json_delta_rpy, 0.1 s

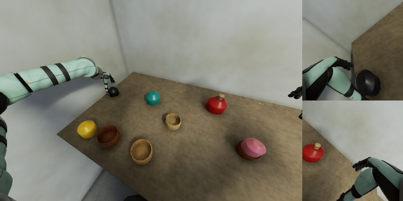R 478 -354 200, 0 1 -100, 93 -38 0, 81, tips 13 -10 103, 18 89 104, 3 89 105. L 642 393 71, 0 0 -100, -99 -12 0, 81, tips 13 10 103, 20 -89 104, 5 -89 106. Base. Head 12 32. Camera 192 19 435, 69 18 -70, 20 -98 -4

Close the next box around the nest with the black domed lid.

{"left": {"position": {"x": -0.3, "y": -0.6, "z": 0.0}}}
